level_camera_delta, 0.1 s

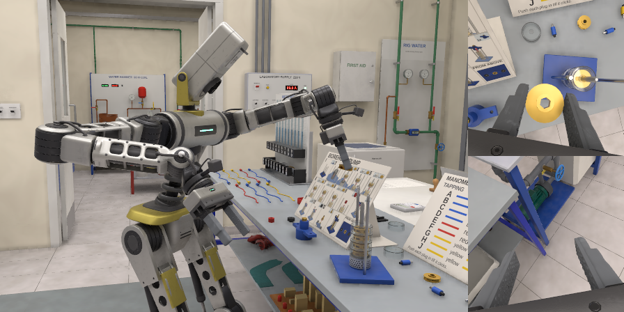R 4 289 875, 61 70 -38, -53 0 -85, 65. L 335 184 1211, 36 93 -8, -22 0 -98, 41. Base. Camera 476, 0 13 99, 100 -1 0

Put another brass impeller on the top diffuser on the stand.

R500500500500500500500 L497516449498491490491 B500500500
